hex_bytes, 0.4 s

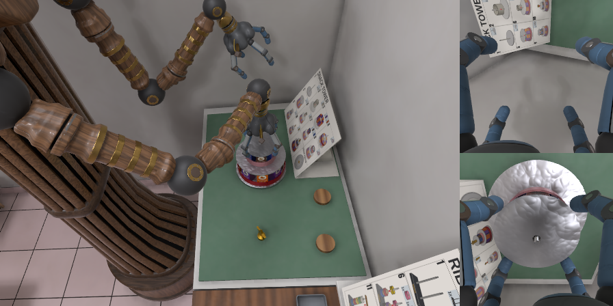R 35 1000 804, 1 100 -1, -71 1 70, 134, tips 0 -76 180, 77 1 179, 0 77 178, -77 0 179. L 33 781 1076, 48 87 12, -60 43 -68, 153, tips 0 87 179, 86 0 179, 0 -86 179, -86 0 179. Base. Camera 1195, -7 79 60, 100 9 0

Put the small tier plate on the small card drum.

80080080080080080038E8007867F087580180080087F8007838018008027FE804800800800367800800800800800800800800800800800800800800800
